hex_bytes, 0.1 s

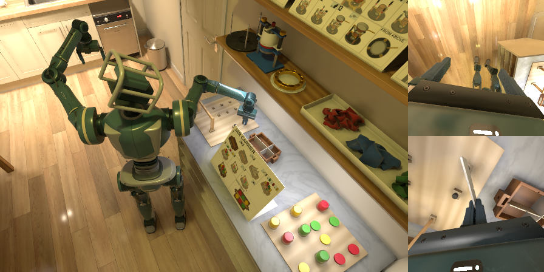R 277 1176 1029, 0 100 1, 93 0 -36, 2. L -630 857 1217, 0 100 0, 99 0 13, 110. Base. Camera 1274, 1 79 62, 100 -1 0

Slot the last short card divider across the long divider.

75F8F87E380C80A92BFF5800800800800800800000800800800
